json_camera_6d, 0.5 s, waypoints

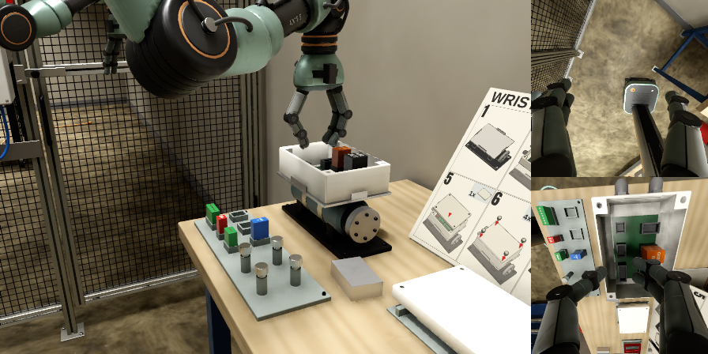R 92 -69 793, 2 94 35, 92 -16 36, 34, tips 0 -26 145, 12 25 147, -12 25 147. L -382 -291 1221, 1 94 34, 79 20 -57, 126, tips 0 75 145, 12 -74 147, -12 -74 147. Base. Camera 384, -1 -94 -34
{"right": {"position": [0.092, -0.069, 0.793], "rotation": [-0.396, -0.314, 0.863, 0.918, -0.157, 0.364], "gripper": 0.034, "thumb": [0.000, -0.026, 0.145], "index": [0.012, 0.025, 0.147], "middle": [-0.012, 0.025, 0.147]}, "left": {"position": [-0.382, -0.291, 1.221], "rotation": [0.606, -0.281, 0.744, 0.795, 0.198, -0.573], "gripper": 0.126, "thumb": [0.000, 0.075, 0.145], "index": [0.012, -0.074, 0.147], "middle": [-0.012, -0.074, 0.147]}, "base": [0.000, 0.000, 0.000]}

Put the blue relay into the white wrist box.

{"right": {"position": [0.013, -0.031, 0.758], "rotation": [-0.398, -0.313, 0.862, 0.917, -0.150, 0.369], "gripper": 0.034, "thumb": [0.000, -0.026, 0.145], "index": [0.012, 0.025, 0.147], "middle": [-0.012, 0.025, 0.147]}, "left": {"position": [-0.382, -0.291, 1.221], "rotation": [0.606, -0.282, 0.743, 0.795, 0.200, -0.573], "gripper": 0.126, "thumb": [0.000, 0.075, 0.145], "index": [0.012, -0.074, 0.147], "middle": [-0.012, -0.074, 0.147]}, "base": [0.000, 0.000, 0.000]}
